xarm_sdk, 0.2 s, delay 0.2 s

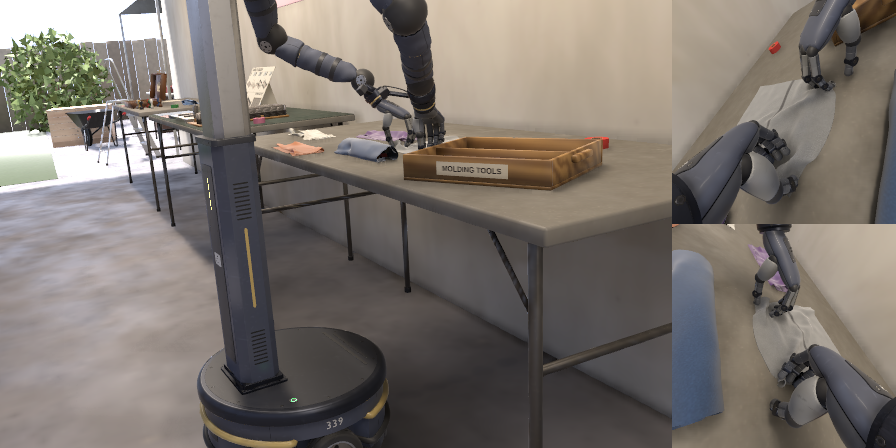R 427 -83 818, -1 4 -100, 73 68 2, 32, tips 15 24 124, 21 70 125, 4 72 125, -12 69 122, -28 72 109. L 467 100 818, -2 -4 -100, -73 68 -1, 30, tips 15 -24 124, 21 -70 125, 4 -70 125, -13 -70 121, -28 -71 110. Base. Camera -614 -1568 1086, 44 86 -25, 88 -47 -8
right.set_servo_cartesian([426.5, -82.7, 817.6, 178.9, -1.9, 133.0])
right.set_gripper_position(282)
right.move_thumb(15.2, 24.2, 124.3)
right.move_index(21.1, 69.8, 125.3)
right.move_middle(4.1, 72.4, 125.1)
right.move_ring(-12.2, 69.3, 121.7)
right.move_little(-27.6, 71.6, 109.5)
left.set_servo_cartesian([466.6, 100.4, 817.9, -179.2, -2.3, -133.0])
left.set_gripper_position(268)
left.move_thumb(15.0, -24.3, 124.2)
left.move_index(21.0, -69.5, 125.4)
left.move_middle(4.0, -69.7, 125.2)
left.move_ring(-12.6, -69.9, 121.4)
left.move_little(-27.6, -71.1, 109.6)
base.move(0.0, 0.0, 0.0)

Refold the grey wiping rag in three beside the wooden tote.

right.set_servo_cartesian([421.0, -88.0, 817.6, 178.9, -1.9, 133.0])
right.set_gripper_position(462)
right.move_thumb(15.1, 13.2, 124.3)
right.move_index(21.1, 80.7, 125.3)
right.move_middle(4.0, 83.4, 124.9)
right.move_ring(-12.2, 80.4, 121.7)
right.move_little(-27.5, 83.1, 109.5)
left.set_servo_cartesian([461.8, 105.1, 818.5, -179.2, -2.3, -133.0])
left.set_gripper_position(441)
left.move_thumb(14.8, -12.9, 124.3)
left.move_index(20.9, -80.1, 125.4)
left.move_middle(3.9, -80.2, 125.2)
left.move_ring(-12.6, -81.2, 121.5)
left.move_little(-27.5, -82.6, 109.7)
